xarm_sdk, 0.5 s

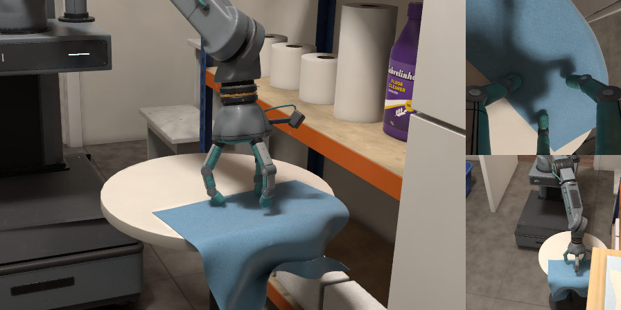R 733 278 485, 22 4 -97, 64 -76 12, 74, tips 0 -45 146, 39 22 147, -39 22 146. Camera 1645 -152 896, -87 38 -32, 39 92 3
arm.set_servo_cartesian([732.6, 277.9, 485.1, 173.2, -10.9, 41.5])
arm.set_gripper_position(441)
arm.move_thumb(0.0, -45.1, 146.5)
arm.move_index(39.2, 22.3, 146.7)
arm.move_middle(-38.6, 22.2, 146.1)

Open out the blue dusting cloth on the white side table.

arm.set_servo_cartesian([766.2, 283.1, 484.3, 169.8, -17.6, 42.3])
arm.set_gripper_position(443)
arm.move_thumb(0.0, -45.1, 146.6)
arm.move_index(38.5, 22.9, 146.8)
arm.move_middle(-38.7, 22.8, 146.8)
